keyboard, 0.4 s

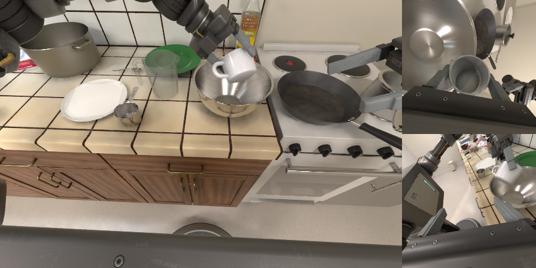R 250 170 229, -89 45 6, 13 13 98, 110. L 96 240 422, 74 67 -6, 63 -72 -28, 81. Camera 445, 0 81 59, 100 0 0

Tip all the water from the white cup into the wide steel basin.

L> d3 r3 w4 k14 q6 l6 x10
